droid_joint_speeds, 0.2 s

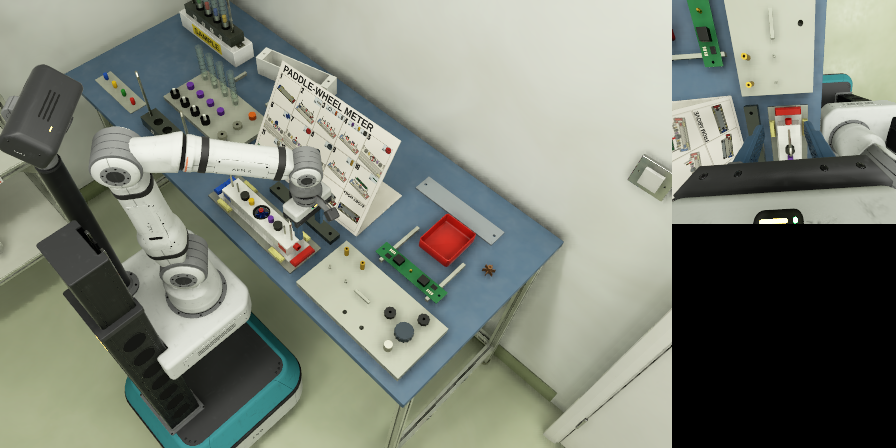R joints 37 -12 120 0 72 -129, 312 -191 149, 0 0 -100, -100 -3 0, 56. Torso joints 352. Base. Camera -207 -819 1356, 39 40 -83, 72 -69 0

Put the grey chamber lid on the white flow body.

[0.49, 0.41, -0.30, -0.01, -0.14, -0.56, 0.49, 0.000, 0.000, 0.000, 0.00]
